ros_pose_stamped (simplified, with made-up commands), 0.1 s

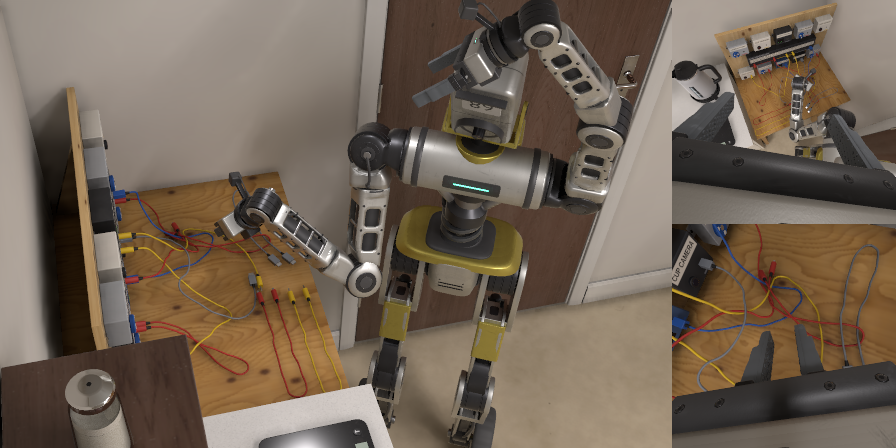R 145 -528 134, -31 -54 -78, -87 50 -1, 26. L 274 -102 735, 4 -75 -67, -99 6 -12, 110. Base. Camera 1516 1 1646, -69 -14 -71, -24 97 5
right_pose: {position: {x: 0.1449, y: -0.5277, z: 0.1338}, orientation: {x: 0.471, y: -0.818, z: 0.168, w: 0.285}}
right_gripper: {position: 0.0258}
left_pose: {position: {x: 0.2737, y: -0.1025, z: 0.7347}, orientation: {x: 0.608, y: -0.680, z: 0.319, w: 0.257}}
left_gripper: {position: 0.1100}
base: {forward: 0.0000, left: 0.0000, turn_left: 0.000}

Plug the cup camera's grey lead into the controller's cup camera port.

right_pose: {position: {x: 0.1555, y: -0.4997, z: 0.1130}, orientation: {x: 0.351, y: -0.879, z: 0.118, w: 0.301}}
left_pose: {position: {x: 0.2730, y: -0.1032, z: 0.7347}, orientation: {x: 0.608, y: -0.681, z: 0.318, w: 0.257}}
base: {forward: 0.0001, left: -0.0001, turn_left: 0.000}
